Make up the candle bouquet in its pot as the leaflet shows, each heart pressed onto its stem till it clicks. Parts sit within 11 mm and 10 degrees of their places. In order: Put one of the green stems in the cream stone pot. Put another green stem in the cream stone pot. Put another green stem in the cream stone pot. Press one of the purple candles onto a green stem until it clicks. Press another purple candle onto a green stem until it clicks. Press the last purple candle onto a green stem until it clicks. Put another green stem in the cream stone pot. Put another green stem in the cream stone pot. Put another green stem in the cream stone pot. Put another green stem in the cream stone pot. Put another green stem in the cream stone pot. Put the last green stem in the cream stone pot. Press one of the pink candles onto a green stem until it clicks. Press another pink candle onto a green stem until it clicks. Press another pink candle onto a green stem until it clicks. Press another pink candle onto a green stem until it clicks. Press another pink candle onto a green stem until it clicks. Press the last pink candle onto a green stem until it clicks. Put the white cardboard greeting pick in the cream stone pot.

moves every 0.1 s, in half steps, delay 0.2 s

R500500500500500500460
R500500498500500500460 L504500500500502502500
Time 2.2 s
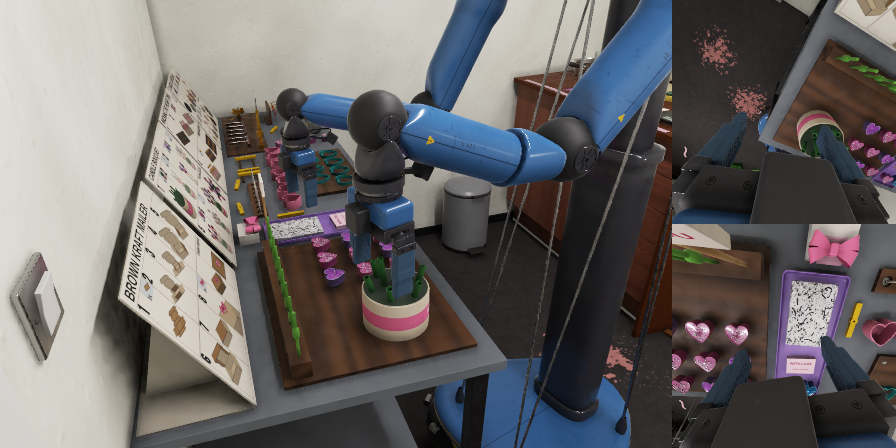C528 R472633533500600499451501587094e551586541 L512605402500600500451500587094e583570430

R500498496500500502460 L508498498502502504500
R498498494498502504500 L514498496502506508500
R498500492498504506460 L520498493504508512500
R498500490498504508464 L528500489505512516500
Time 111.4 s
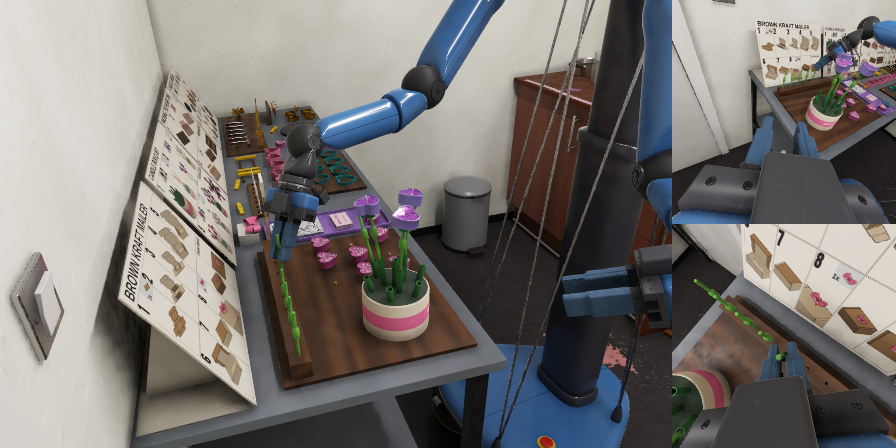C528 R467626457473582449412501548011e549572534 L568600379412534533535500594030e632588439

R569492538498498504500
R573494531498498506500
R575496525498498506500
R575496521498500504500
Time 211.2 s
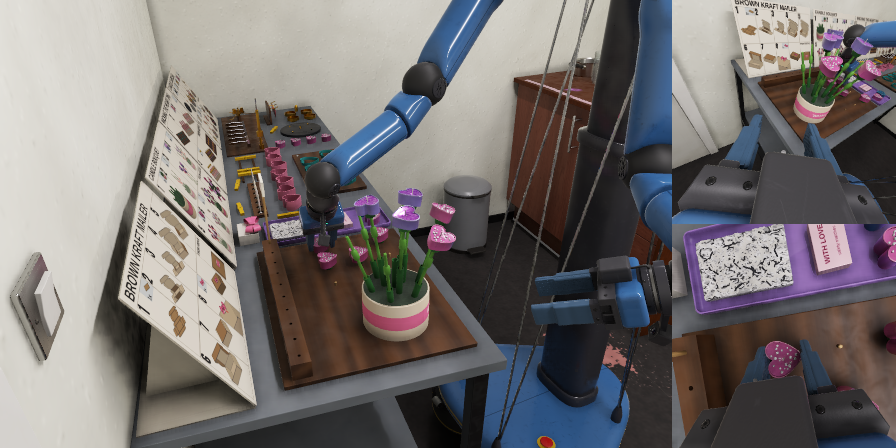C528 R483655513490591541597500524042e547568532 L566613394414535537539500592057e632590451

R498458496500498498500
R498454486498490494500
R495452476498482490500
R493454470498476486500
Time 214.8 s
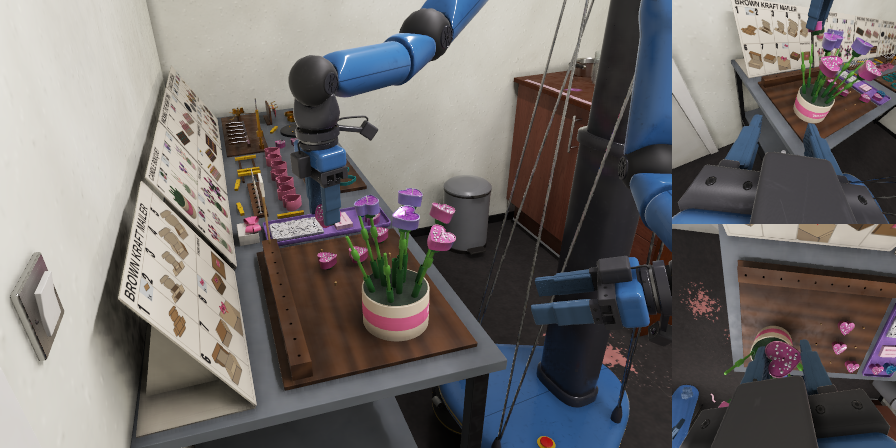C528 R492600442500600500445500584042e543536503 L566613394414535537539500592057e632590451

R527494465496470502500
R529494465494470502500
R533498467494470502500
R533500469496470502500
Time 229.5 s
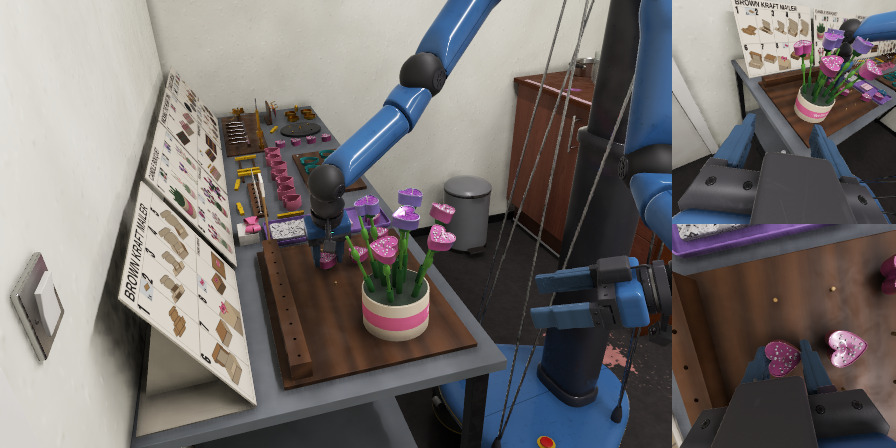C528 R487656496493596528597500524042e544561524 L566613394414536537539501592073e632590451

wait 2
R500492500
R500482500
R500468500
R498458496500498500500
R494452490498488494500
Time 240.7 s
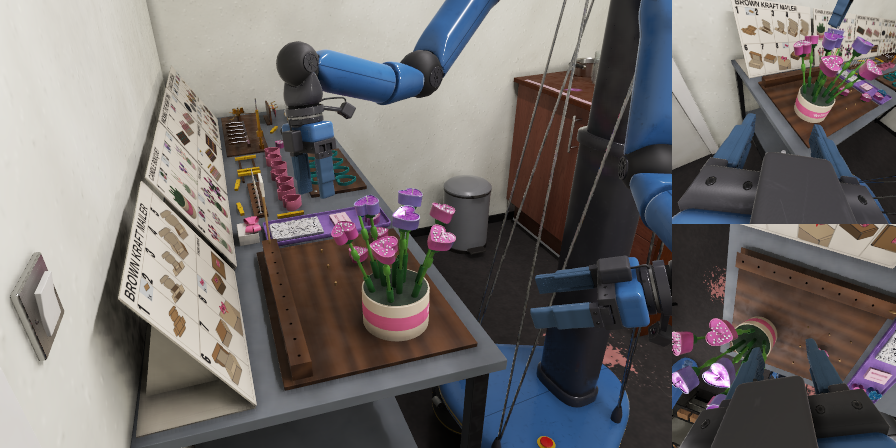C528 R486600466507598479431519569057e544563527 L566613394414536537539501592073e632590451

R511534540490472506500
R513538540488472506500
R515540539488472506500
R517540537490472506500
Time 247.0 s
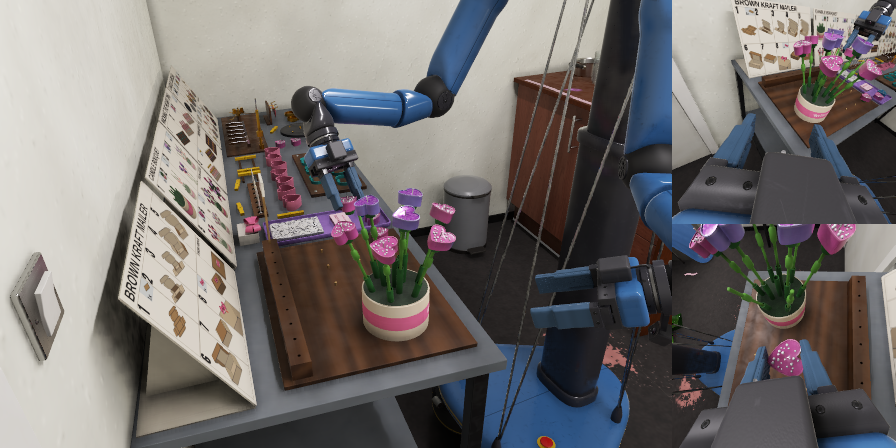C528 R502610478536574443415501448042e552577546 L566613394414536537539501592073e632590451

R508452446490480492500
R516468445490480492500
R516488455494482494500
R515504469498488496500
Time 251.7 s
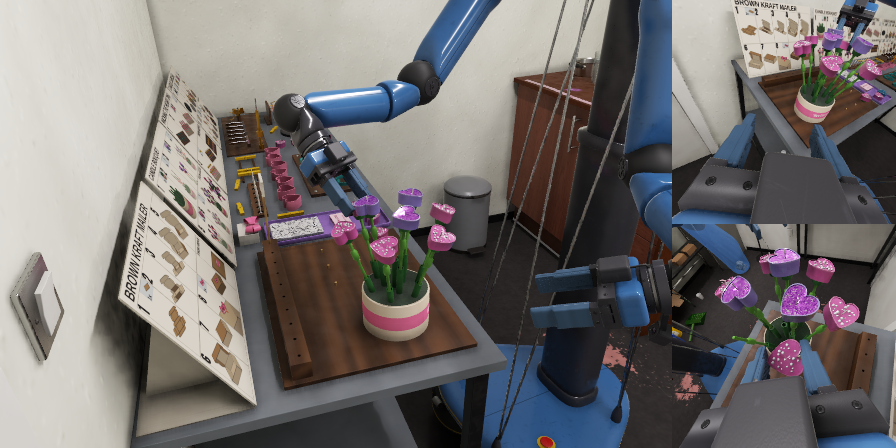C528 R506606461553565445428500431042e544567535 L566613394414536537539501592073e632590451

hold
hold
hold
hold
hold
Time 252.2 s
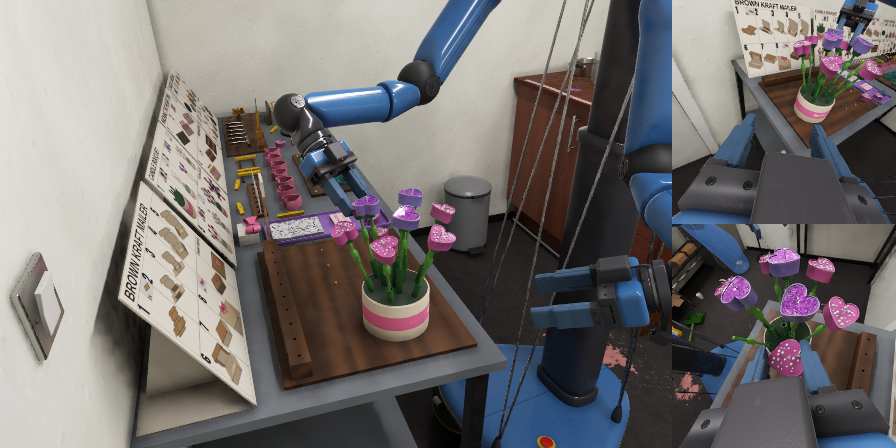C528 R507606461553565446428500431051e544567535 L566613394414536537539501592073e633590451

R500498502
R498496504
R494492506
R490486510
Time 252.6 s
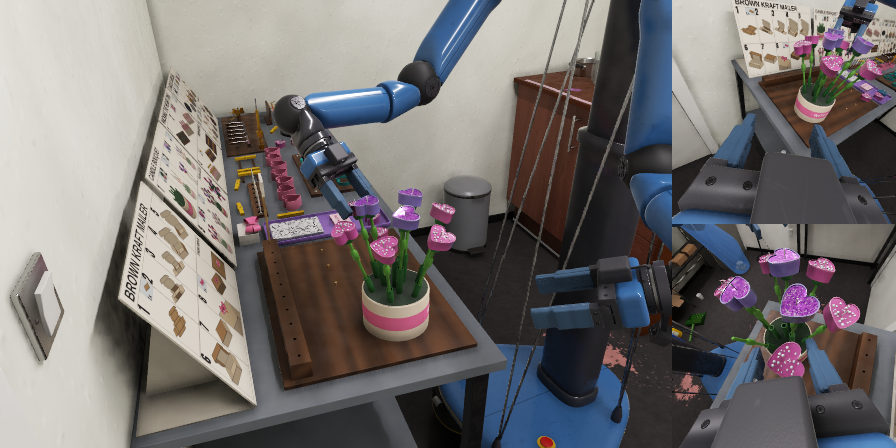C528 R507606461553565445428500431057e544568535 L566613394414536537539501592073e632590451

R486482514
R485480517
R484480515
R488486510
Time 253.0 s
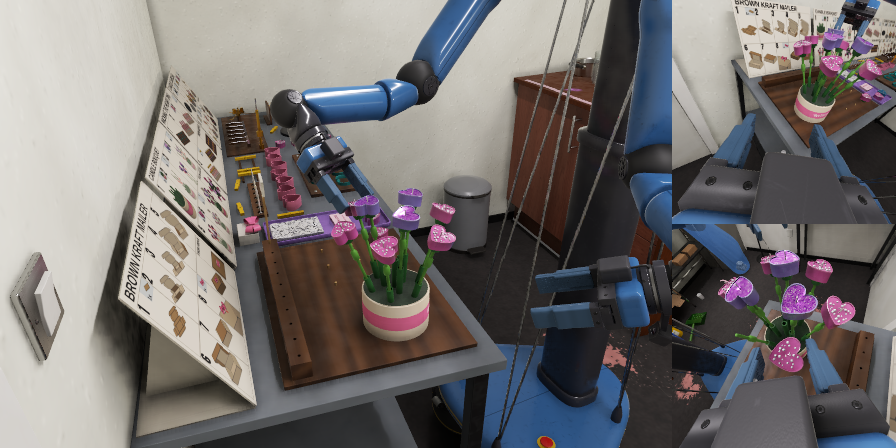C528 R504603463553565445428500431057e542567536 L566613394414536537539501592073e632590451

R492492508
hold
R500498502
hold
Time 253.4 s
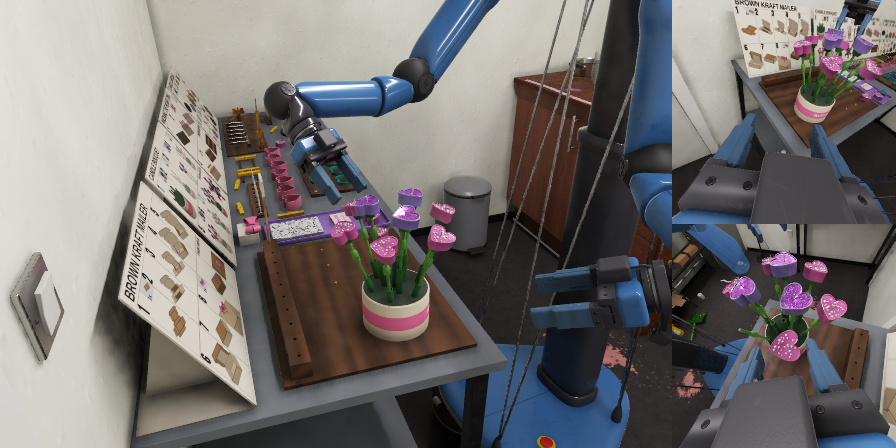C528 R502600465553565445428500431057e541566537 L566613394414536537539501592073e632590451

hold
R498502506500502500500
R495504516500504502500
R491506528500506504500
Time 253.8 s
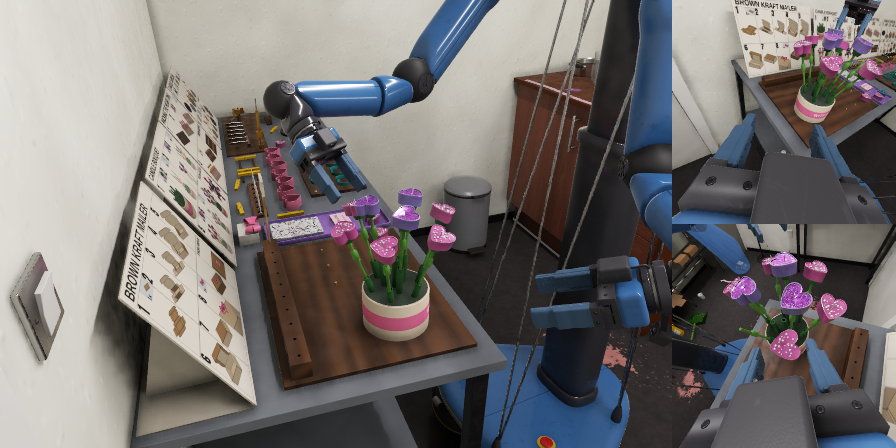C528 R502600466553565445428500431057e541566537 L566613394414536537539501592073e632590451

R489510540500510506500
R490518552502514506500
R492526562504516506500
R498532566506516506500
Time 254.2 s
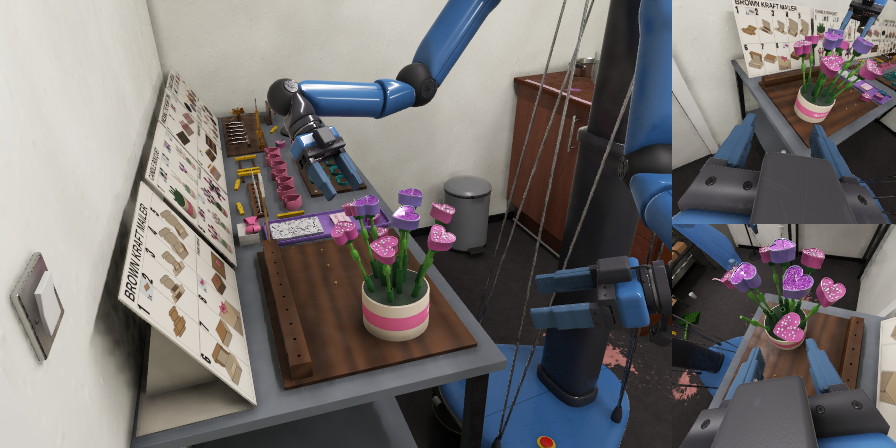C528 R499603474546567442422498437057e545572543 L566613394414536537539501592073e632590451

R506538566508516506500
R512542566508516506500
R516542563510514504500
R522544561510514504500
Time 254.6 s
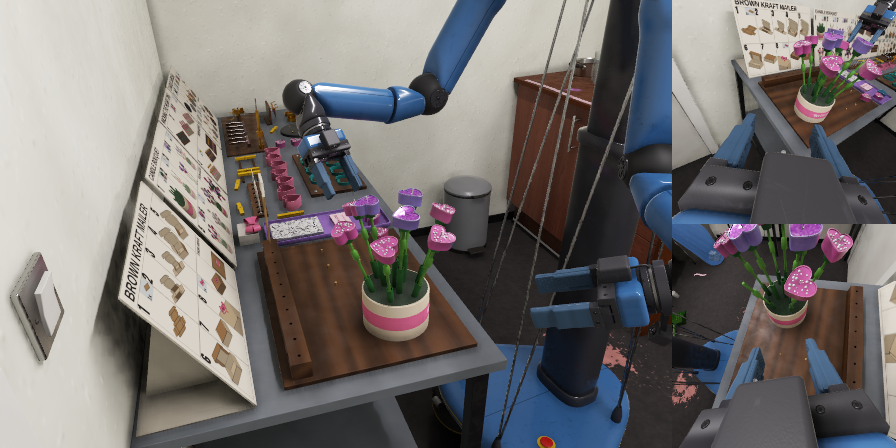C528 R500611489535573441415497447057e555580552 L566613394414536537539501592073e632590451

R526546559510514502500
R528546559512514502500
R528546557512512502500
R530546557510512502500
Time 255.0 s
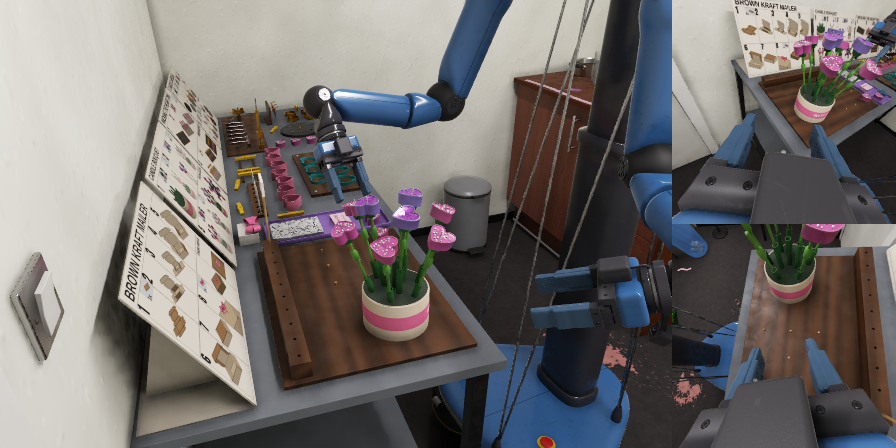C528 R506621503527578443410500457057e567586559 L566613394414536537539501592073e632590451

R532546555510512502500
R532548555512514502500
R530546555510514504500
R528544555508514504500
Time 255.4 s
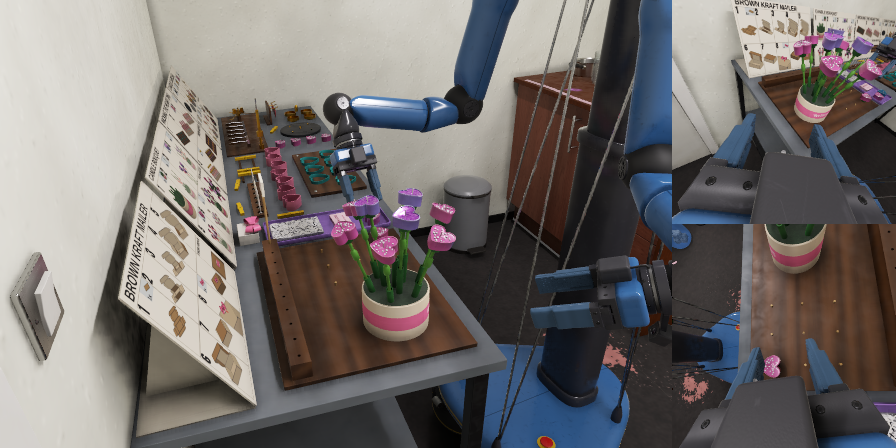C528 R513632515520583448406502466057e579589563 L566613394414536537539501592073e632590451

R524544547508512504500
R517544525506508502500
R512540506504506502500
R508530496
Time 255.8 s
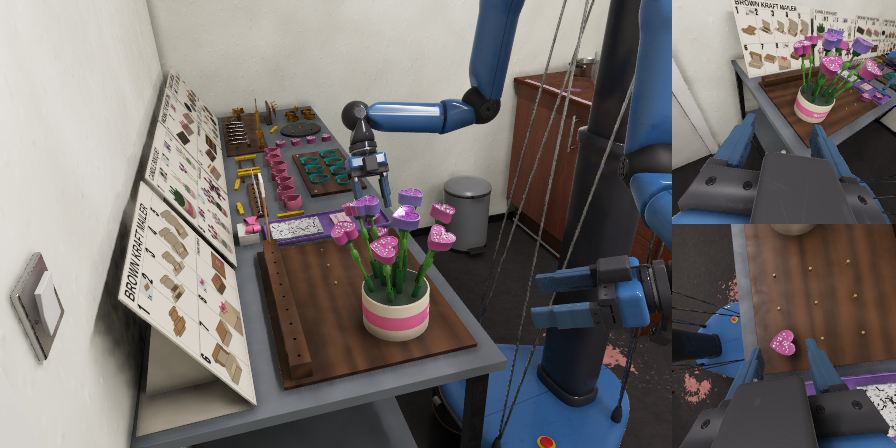C528 R518642525514586450403501475057e589591566 L566613394414536537539501592073e632590451

R506520492
hold
hold
hold
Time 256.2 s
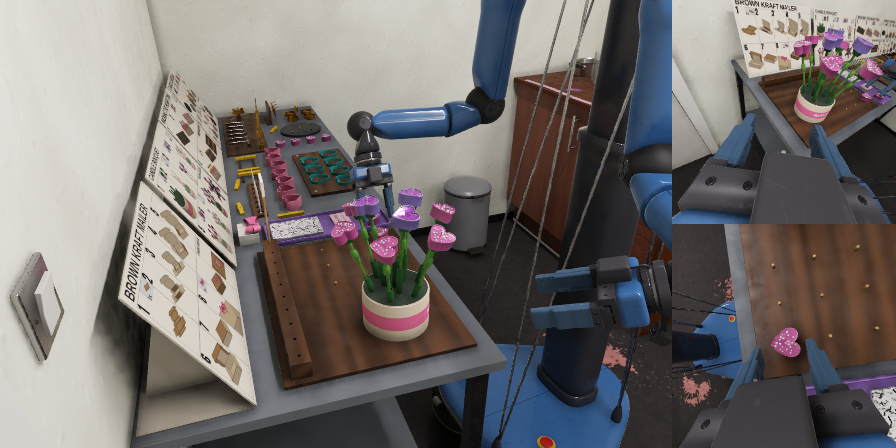C528 R519647524513586451403501476057e591591566 L566613394414536537539501592073e632590451

R500506498
R500512494
R500520490
R500526488
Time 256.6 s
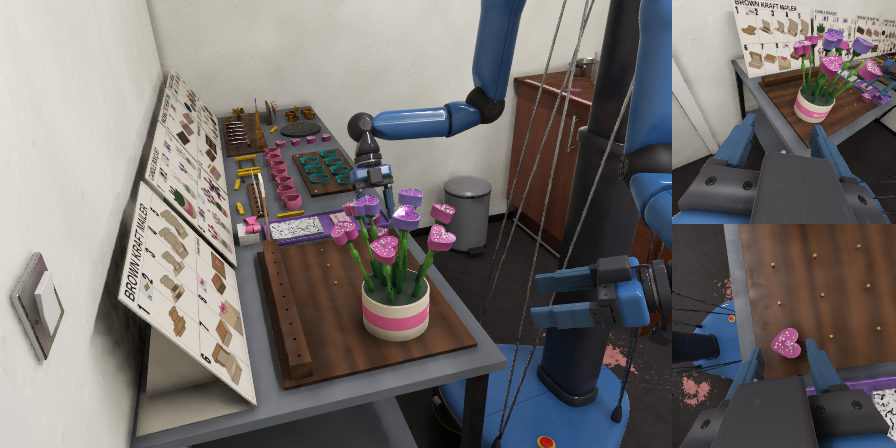C528 R519648523513586451403501476057e591591566 L566613394414536537539501592073e632590451

R502526486
R504524486
R504520490
R504514492
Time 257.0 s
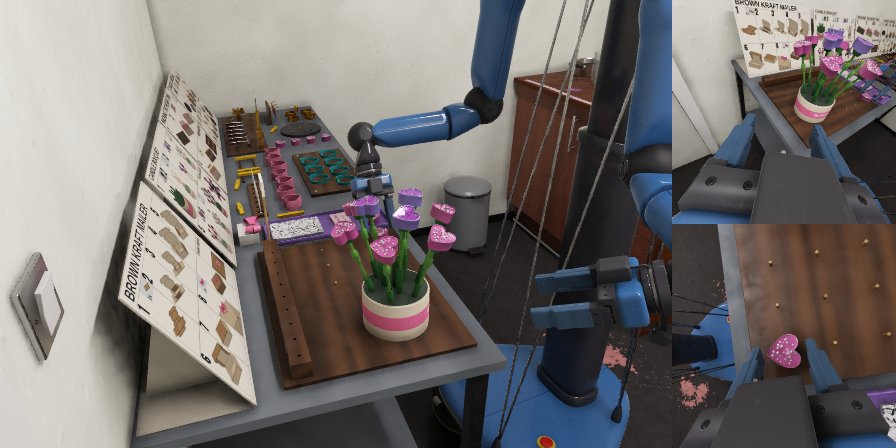C528 R519654520513586451403501476057e590591566 L566613394414536537539501592073e632590451

hold
hold
R500500500500500500460
R500500500500500500460
R500500500500500500460
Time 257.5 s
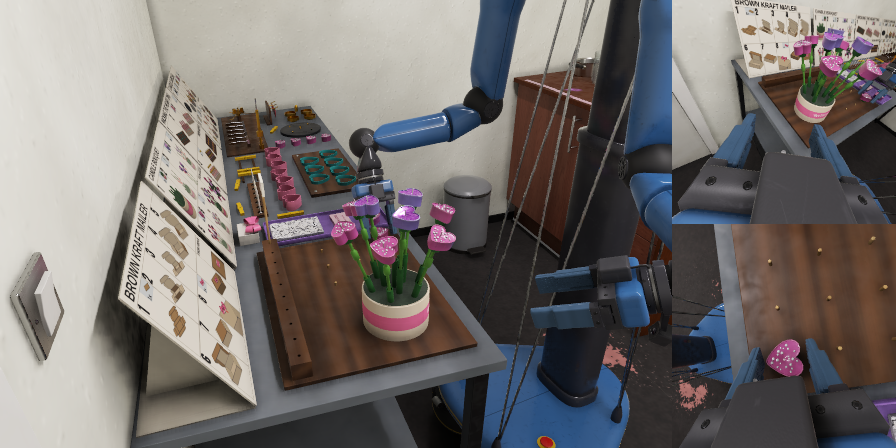C528 R520656519513586451403501476057e589591566 L566613394414536537539501592073e632590451

hold
R500500500500500500460
R500500500500500500490
R500500500500500500490
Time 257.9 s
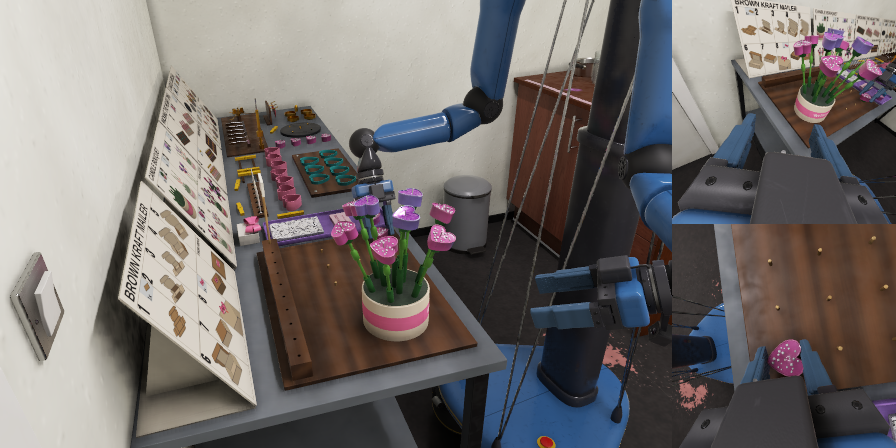C528 R520656519513586451403501476042e589591566 L566613394414536537539501592073e632590451

R500500500500500500490
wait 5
R500492500
R500482500
R500468500
R500456496500502500500
R503446482496506500500
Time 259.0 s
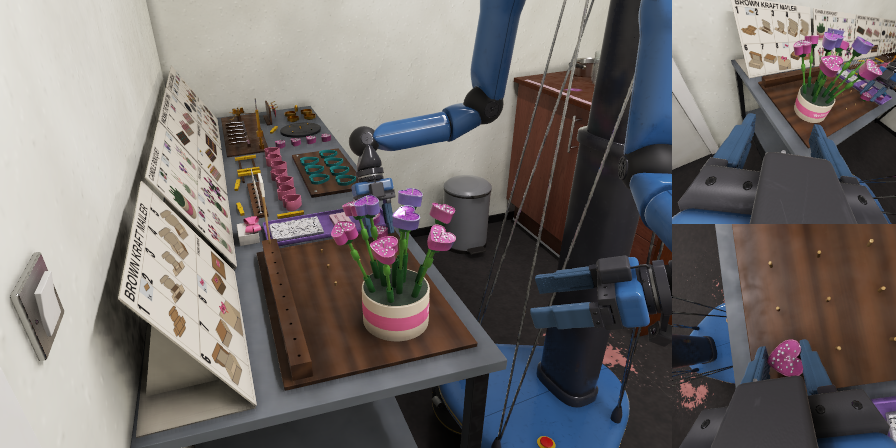C528 R520653519513586451403501476042e590591566 L566613394414536537539501592073e632590451

R507440466494512500500
R508436456492516502500
R508434454490516502500
R508432454490518502500
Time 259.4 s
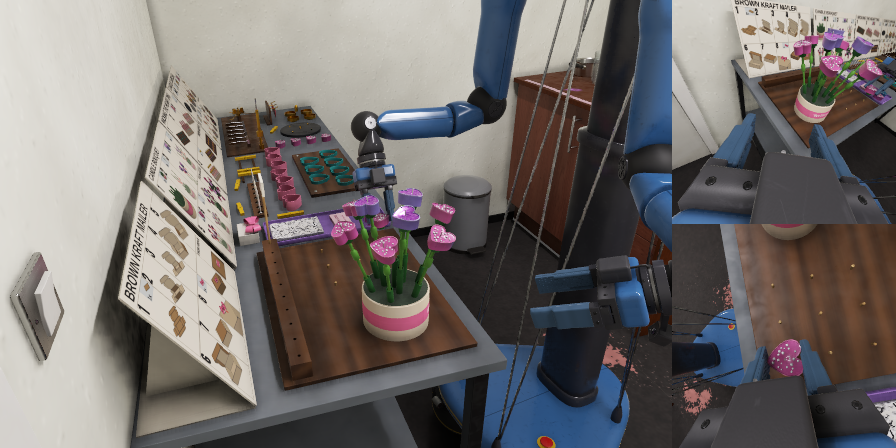C528 R520641514508585448401499483042e594591566 L566613394414536537539501592073e632590451

R508432456490518502500
R508434456488518500500
R508436454488518500500
R508436450488516500500
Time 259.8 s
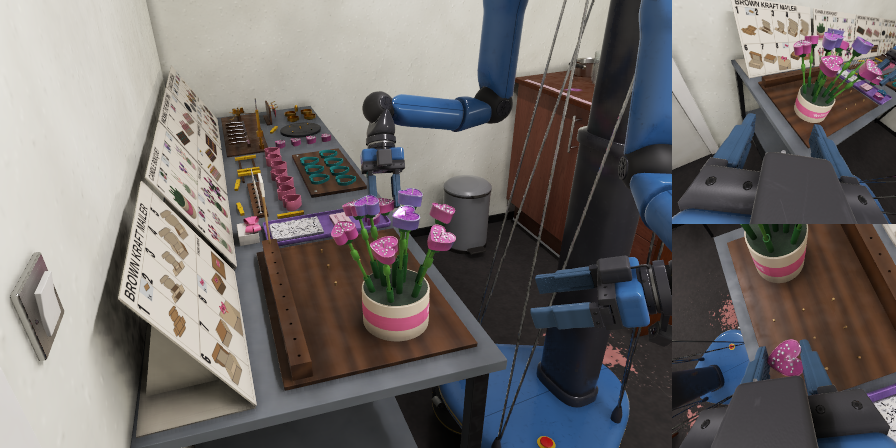C528 R522626504499581442400497497042e597591568 L566613394414536537539501592073e632590451

R508438448488516500500
R506442446488516500500
R508448442486516500500
R510452436486516500500
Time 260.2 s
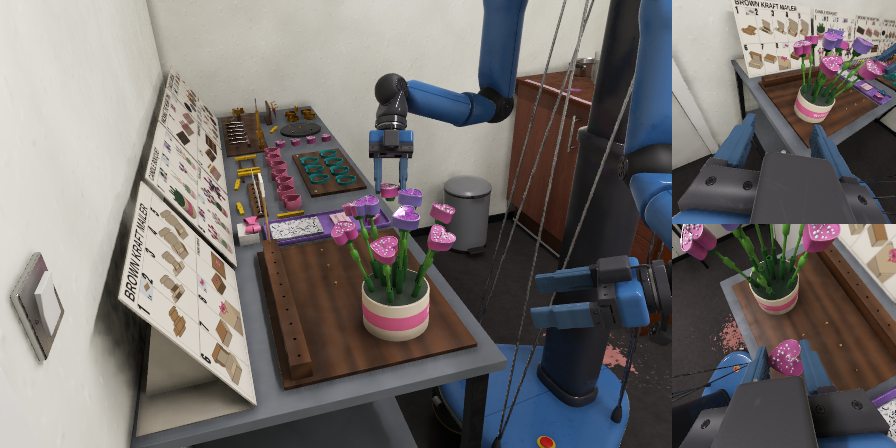C528 R524612492491576436401497511042e596591567 L566613394414536537539501592073e632590451

R512458434486514500500
R512466434488512498500
R512474438488510498500
R508486450490508498500
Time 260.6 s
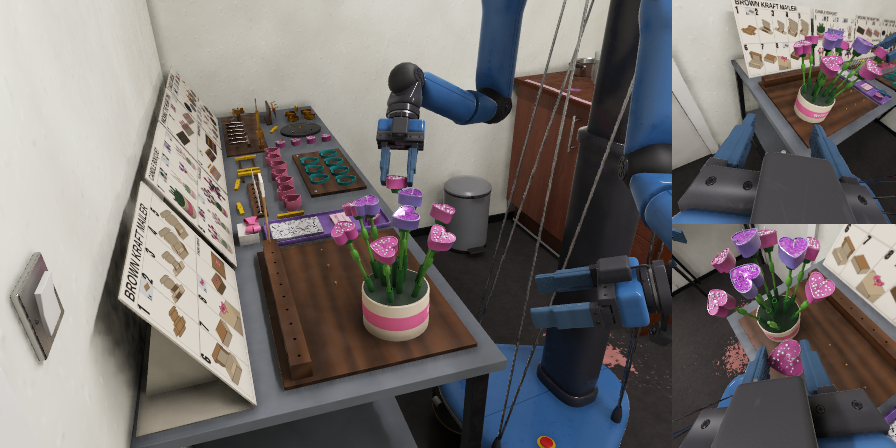C528 R526602478483569430403498522042e594591565 L566613394414536537539501592073e632590451

R505500464494506500500
R501508478
R500512492
R500508500
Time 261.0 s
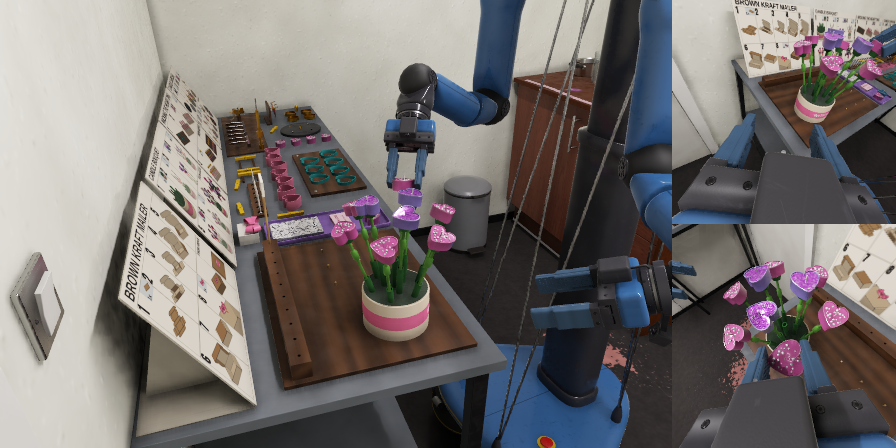C528 R528600468479566427404500528042e592591563 L566613394414536537539501592073e632590451

hold
R500500500
hold
hold
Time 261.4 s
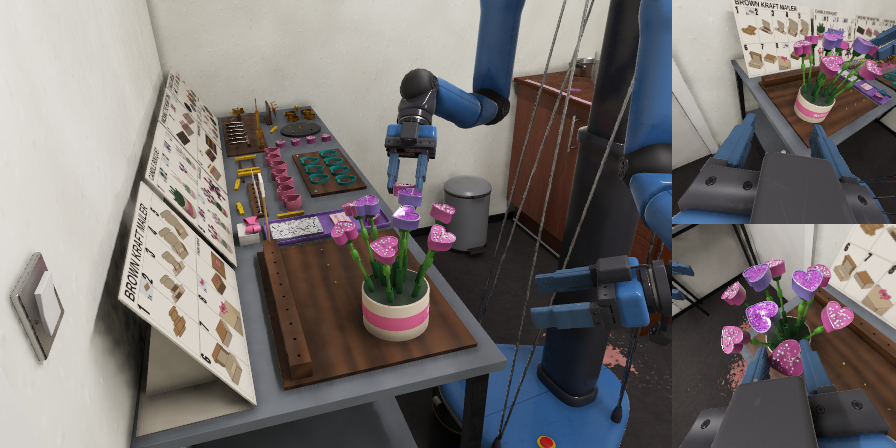C528 R528602467479565427404500528042e593591564 L566613394414536537539501592073e632590451

R500502500
R498506498
R498508498
R498508498
R500508498
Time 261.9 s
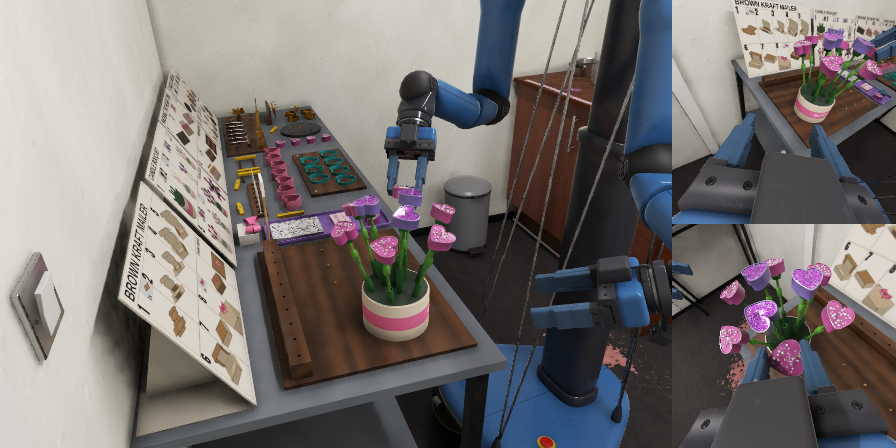C528 R527603467479565427404500528042e593591564 L566613394414536537539501592073e632590451

R500508498
R500508498
R500506496
R500506496
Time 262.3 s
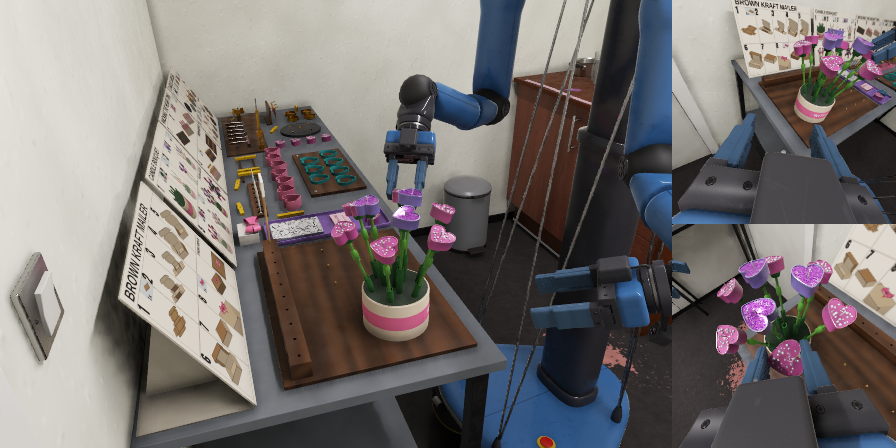C528 R527605466479565427404500528042e593591564 L566613394414536537539501592073e632590451

R500506498
R500506498
R500508498
R498510496500500498500
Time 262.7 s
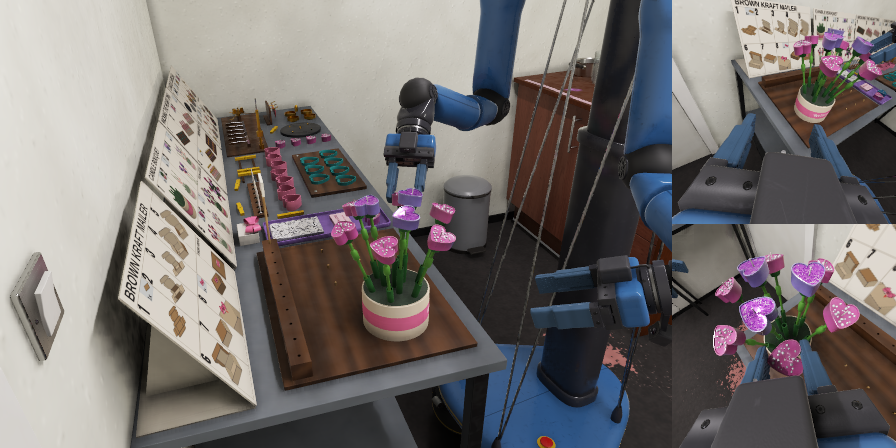C528 R527606466479565427404500528042e593591564 L566613394414536537539501592073e632590451

R498512494
hold
hold
R500510496
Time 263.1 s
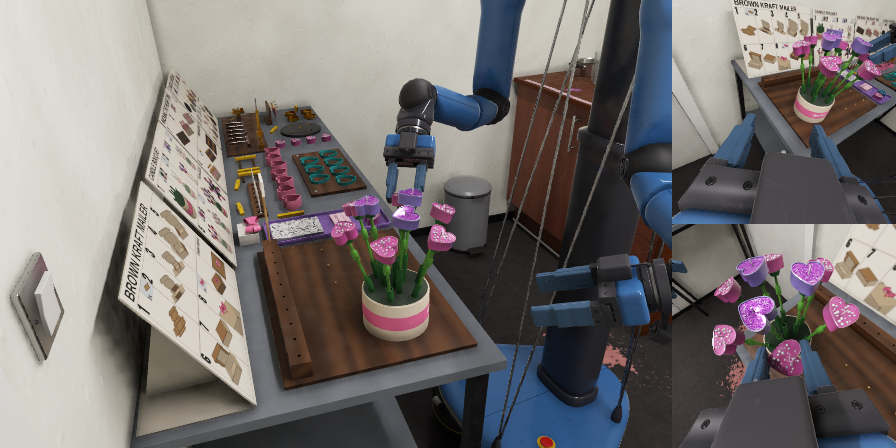C528 R527606466479565427404500528042e592591563 L566613395414536537539501592073e632590451

R500506496
R500502498
R500498500
R500496500
R502492500
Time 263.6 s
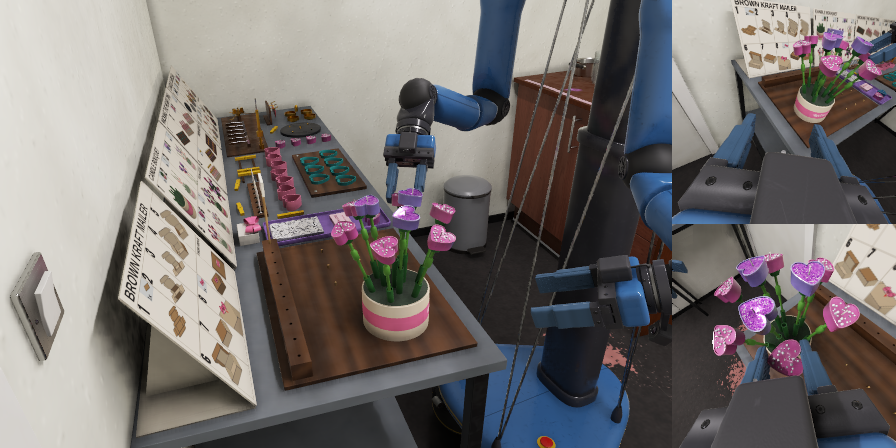C528 R527606466479565427404500528042e592591563 L566613394414536537539501592073e632590451

R502492502498500500500
hold
hold
hold
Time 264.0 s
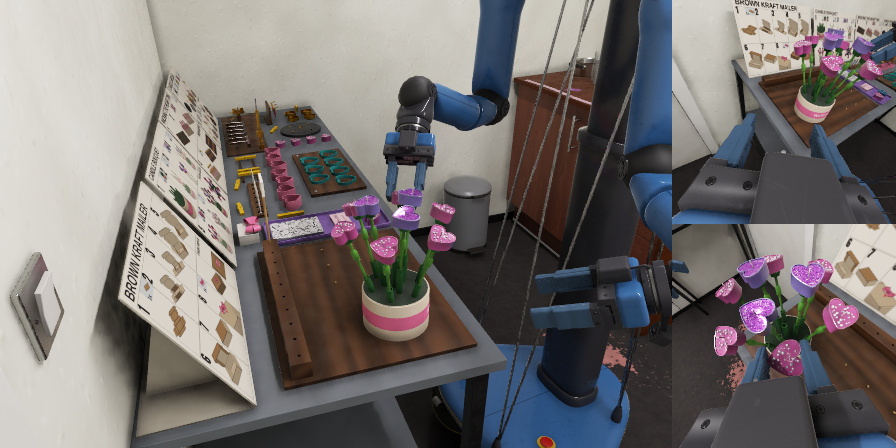C528 R527605466479566427404501528042e592591563 L566613394414536537539501592073e632590451

R500502498
R500504496
R500506496
R500506498
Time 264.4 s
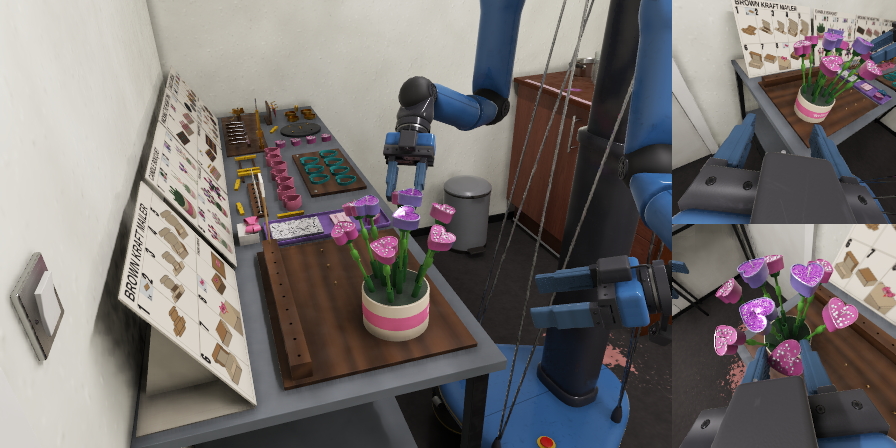C528 R527605466479565427404501528042e592591563 L566613394414536537539501592073e632590451

hold
hold
hold
R500502498500500500515
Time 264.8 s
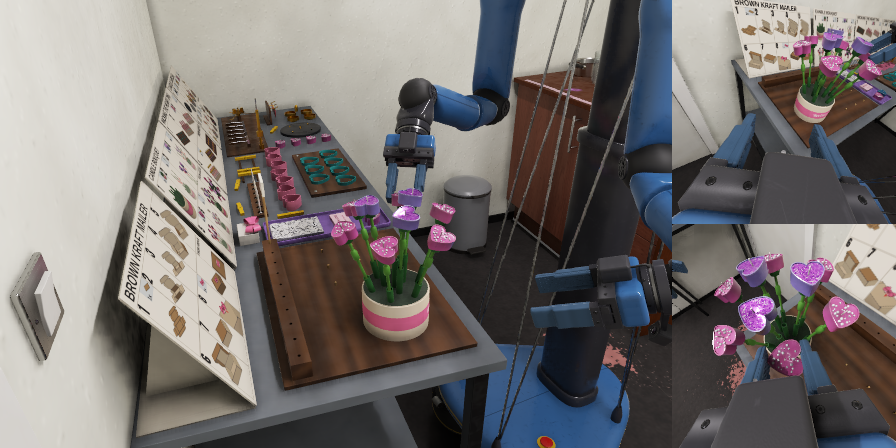C528 R527606466479565427404500528042e592591563 L566613394414536537539501592073e632590451

hold
hold
hold
hold
hold
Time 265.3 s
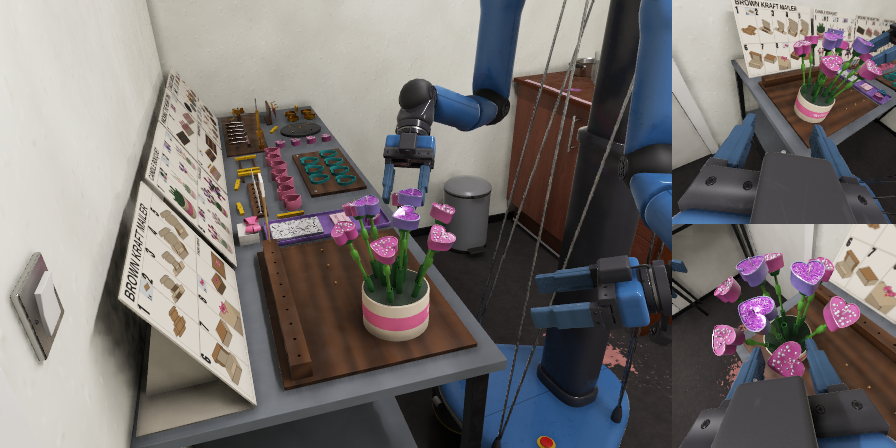C528 R527606465479565427404500528057e592591563 L566613394414536537539501592073e632590451

R502498502
R502494506
R502490512
R505484516
R507482520
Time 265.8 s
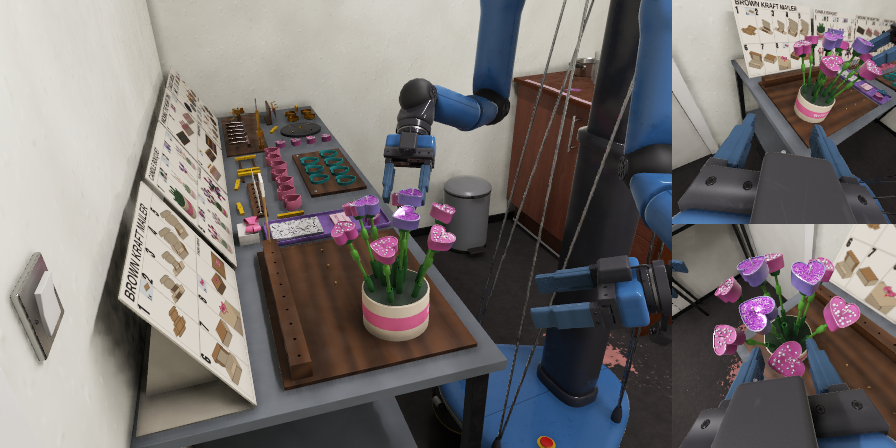C528 R527605466479565427404500528057e593591564 L566613394414536537539501592073e632590451

R507482522
R507484520
R504488512
R502494506
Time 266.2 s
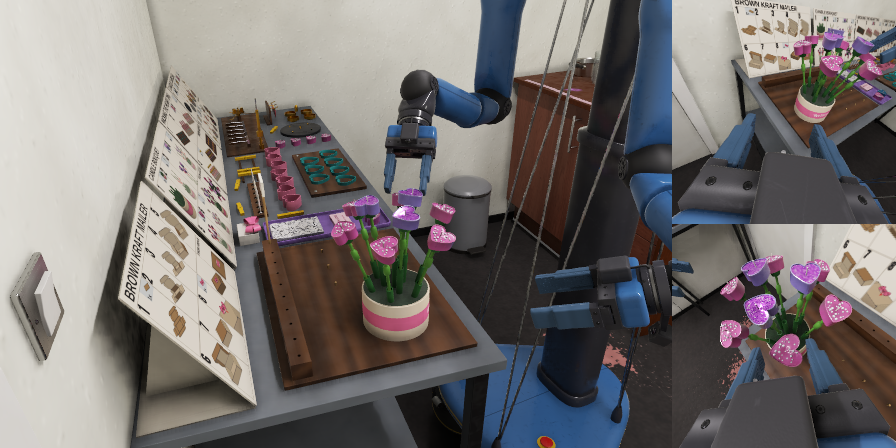C528 R529601471479565427404501528057e595591566 L566613394414536537539501592073e632590451

hold
hold
R494498506500498500500
R486498512
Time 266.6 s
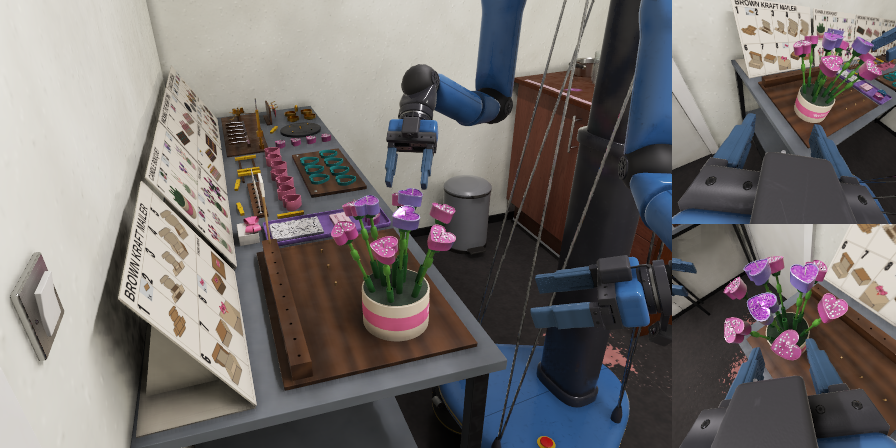C528 R529600472479565427404501528057e595591566 L566613394414536537539501592073e632590451

R477496519502496500500
R467496527504492500500
R455494534504490500500
R445496538506490500473
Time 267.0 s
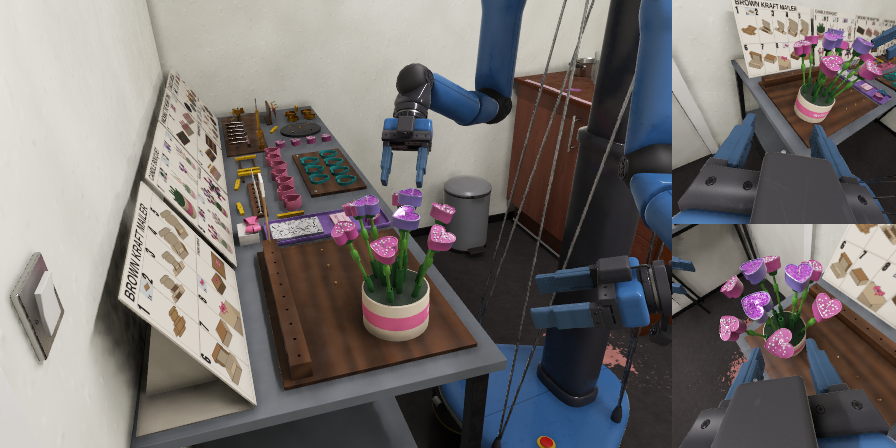C528 R525600475481566427403500525057e593591565 L566613394414536537539501592073e632590451

R439496542506490500500
R437496544504488500500
R435496544504488500500
R435498542506488500500
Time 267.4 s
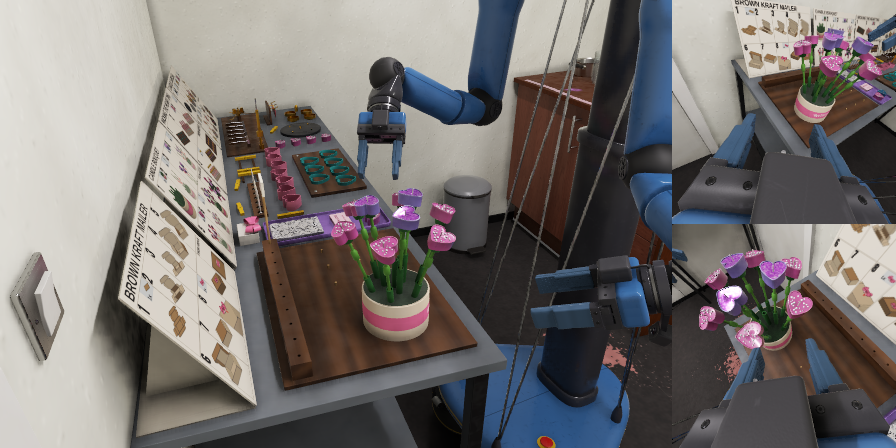C528 R513599484487569428401500517057e584590561 L566613394414536537539501592073e632590451

R435498540506488500500
R435498540504490500500
R435500540504490500500
R433502540504488500500
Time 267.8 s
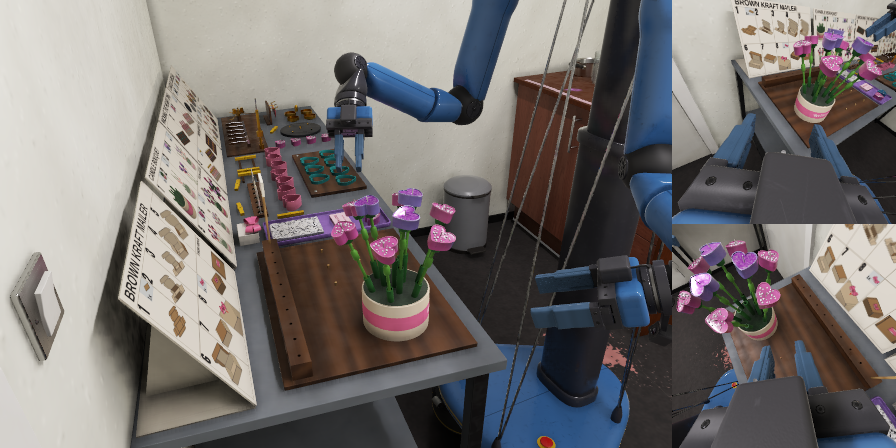C528 R498598493494571430400500507030e570587559 L566613394414536537539501592073e632590451

R433502538504488500500
R433502538504488500500
R433502540504488500500
R433500540504488500500
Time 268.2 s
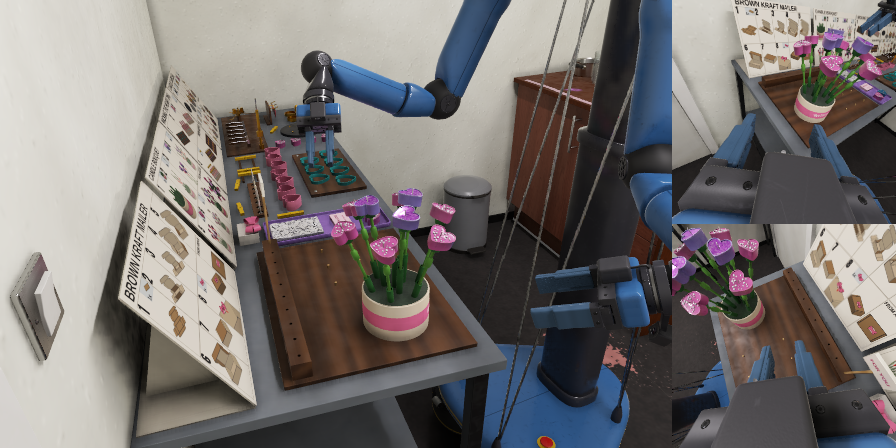C528 R484599502501573431400500498030e555581559 L566613394414536537539501592073e632590451

R433500536504488502500
R433500536502488502500
R433502538502488500500
R433502538502488500500
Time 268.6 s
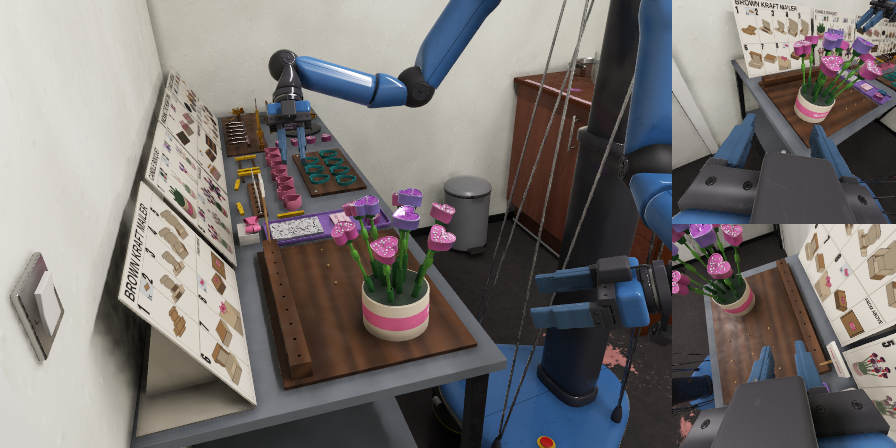C528 R469599511508574433401500488030e540571560 L566613394414536537539501592073e632590451

R435502538502490500500
R441504532502490500500
R462516513502492500500
R486526492
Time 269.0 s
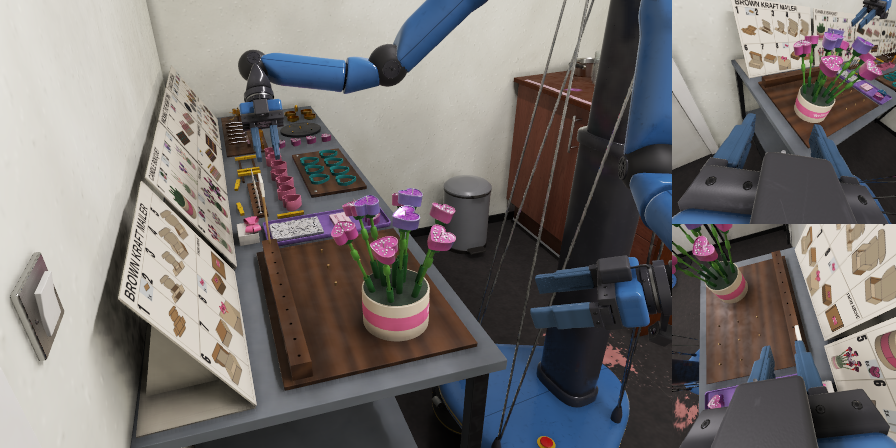C528 R454600519515574435402501479030e524555563 L566613394414536537539501592073e632590451

R499524484
R502516486
hold
hold
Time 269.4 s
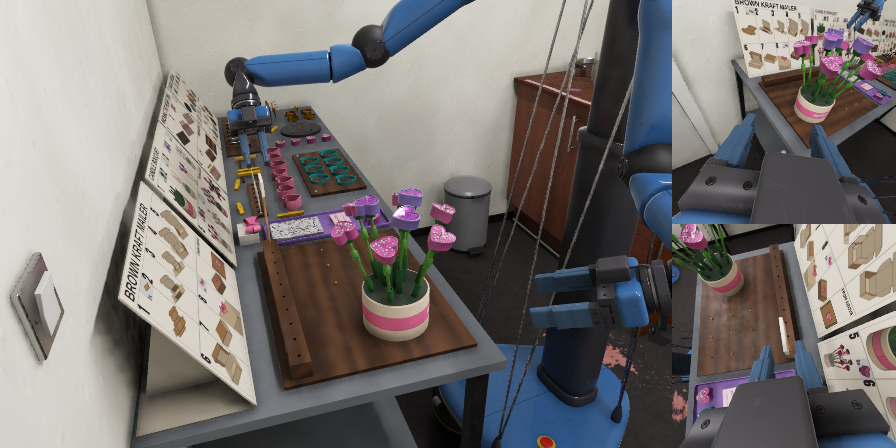C528 R450604518517575436403501476030e520550562 L566613394414536537539501592073e632590451

hold
R502508496
R504514490
R507524480
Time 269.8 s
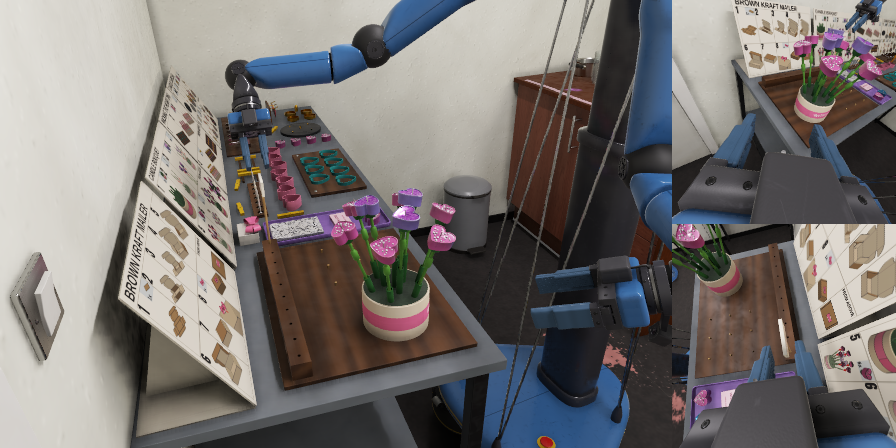C528 R450605517516575436403501476030e521550561 L566613394414536537539501592073e632590451

R509530474
R509530474
R505528476
R505522482
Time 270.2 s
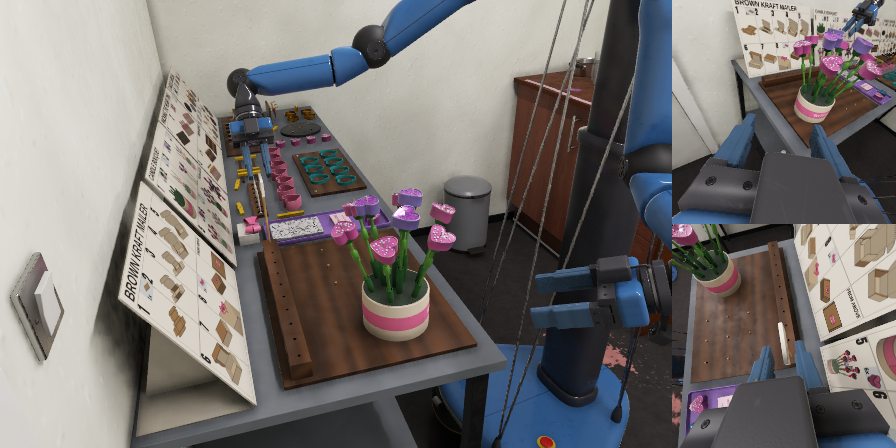C528 R452611513516575436403501476030e521550559 L566613394414536537539501592073e632590451

R504514488
R502508494
hold
hold
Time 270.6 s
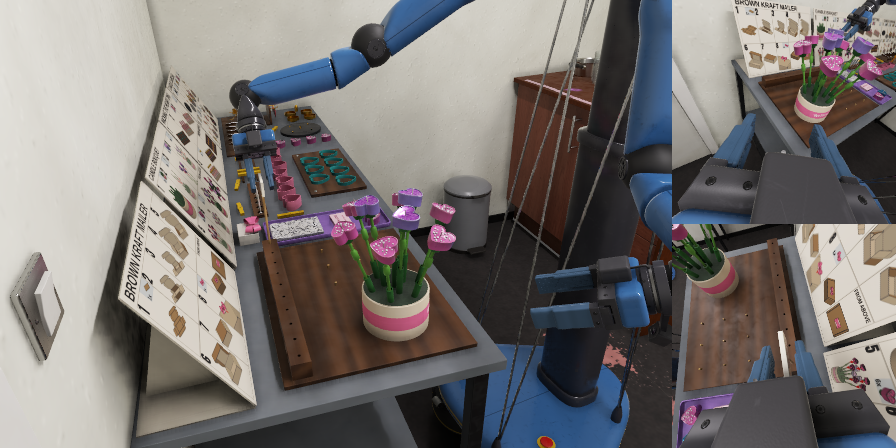C528 R453616509516575436403501476030e520549557 L566613394414536537539501592073e632590451

R502500500500500500495
hold
hold
hold
